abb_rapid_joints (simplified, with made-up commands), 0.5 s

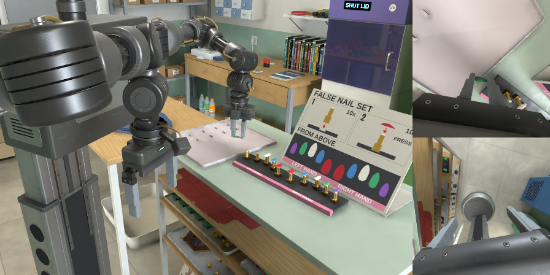R joints 103 20 -89 138 -84 12 -152, 362 -135 1097, 0 0 -100, 0 -100 0, 110. L joints 90 102 -113 122 -70 -12 23, 227 566 935, 0 0 -100, 100 7 0, 28. Torso joints 829. Base. Camera 754 -617 1489, -45 80 -40, 87 49 -1
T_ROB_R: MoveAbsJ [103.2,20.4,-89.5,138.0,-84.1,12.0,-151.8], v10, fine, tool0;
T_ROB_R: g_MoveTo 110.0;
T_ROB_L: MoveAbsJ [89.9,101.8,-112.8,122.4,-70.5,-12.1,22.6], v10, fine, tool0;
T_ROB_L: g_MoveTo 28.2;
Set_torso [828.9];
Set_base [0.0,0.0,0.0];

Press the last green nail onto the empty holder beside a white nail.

T_ROB_R: MoveAbsJ [103.3,20.4,-89.4,138.1,-84.1,12.2,-151.6], v10, fine, tool0;
T_ROB_L: MoveAbsJ [88.5,87.2,-110.9,120.0,-70.5,-11.0,74.5], v200, fine, tool0;
T_ROB_L: g_MoveTo 22.3;
Set_base [0.2,0.1,0.0];
